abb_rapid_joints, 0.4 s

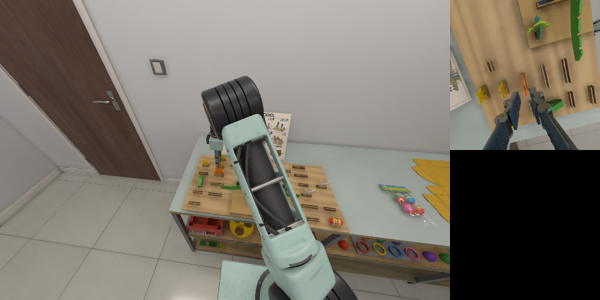R joints -39 44 -20 85 17 53 105, 543 246 143, 1 0 -100, -100 2 -1, 22. Torso joints 353. Base. Camera 2 145 735, 73 9 -68, 12 -99 0
MoveAbsJ [-39.1,44.1,-20.1,85.4,17.3,52.9,105.0], vmax, fine, tool0;
g_MoveTo 21.8;
Set_torso [353.3];
Set_base [0.0,0.0,0.0];

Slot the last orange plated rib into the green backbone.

MoveAbsJ [-38.5,47.3,-19.1,85.9,18.4,49.2,104.4], vmax, fine, tool0;
Set_base [0.0,-0.1,0.0];
